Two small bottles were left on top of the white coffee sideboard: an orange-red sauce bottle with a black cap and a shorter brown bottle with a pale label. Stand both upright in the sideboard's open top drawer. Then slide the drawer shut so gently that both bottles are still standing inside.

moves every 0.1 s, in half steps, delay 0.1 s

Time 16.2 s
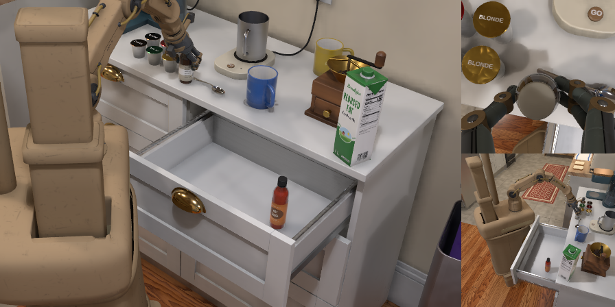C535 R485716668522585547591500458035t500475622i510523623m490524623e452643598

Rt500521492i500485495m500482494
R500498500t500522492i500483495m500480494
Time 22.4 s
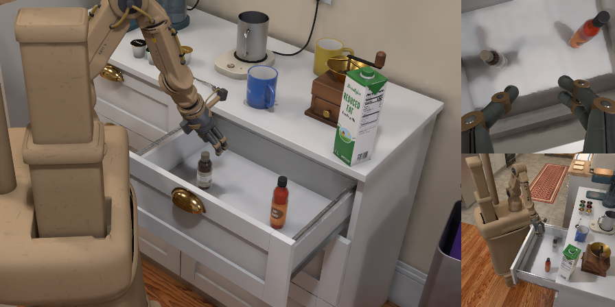C535 R505724579537589526563496422040t500472622i510527624m490527623e460625561

R517506397497508498500t500507500i500492500m500493500
R515506396498508499500t500508500m500490500
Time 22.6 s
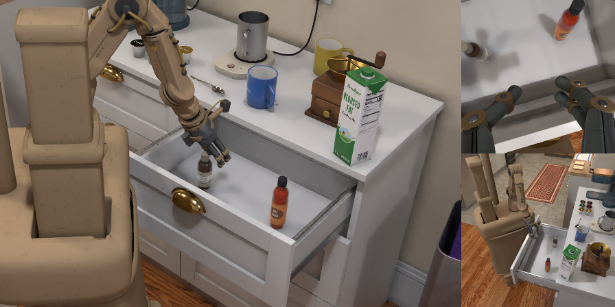C535 R506724567539589525561495421032t500477622i510523624m490522623e461625555

R514506398498506499500t500507500i500492500
R512508397500504500500
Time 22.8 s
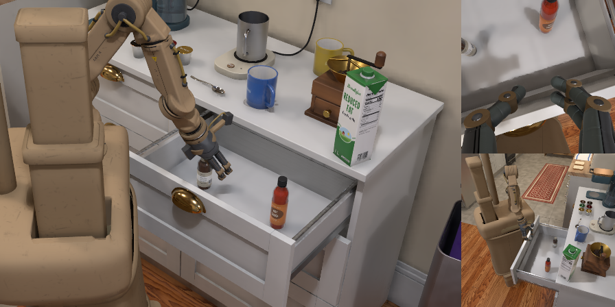C535 R508725556540588524559495420023t500481622i510519624m490518623e462626549

R510512398501504503500t500505500i500494500m500494500
R506528403502502504500t500505500i500494500m500495500
